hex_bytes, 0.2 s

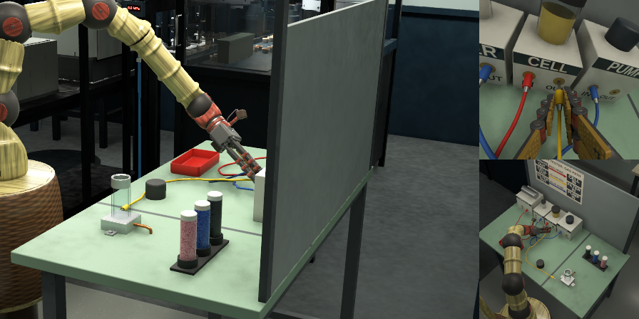R 82 654 1946, 65 58 -49, -34 -35 -87, 13. Camera 720, 1 30 95, 100 -4 0

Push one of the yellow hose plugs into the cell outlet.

82B7FF82E800800800FFA
